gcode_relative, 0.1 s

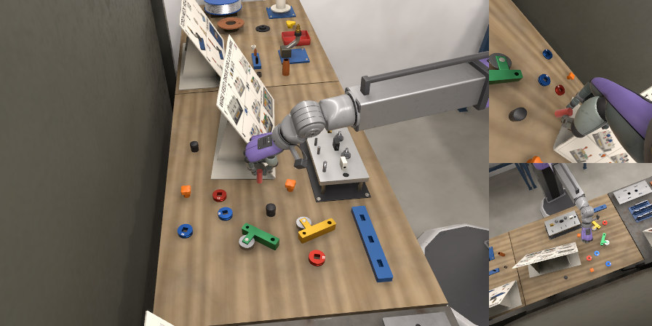R 899 -64 105, -6 -25 -97, 97 -25 1, 0, tips 15 35 122, 16 61 122, 7 32 73, -8 29 66, -17 31 58. Base. Camera 1060 698 834, -12 -74 -67, -98 20 -5

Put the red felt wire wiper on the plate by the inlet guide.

G91 G1 X-13.3 Y3.6 Z3.5 A0.2 B0.1 C2.2 S0.0
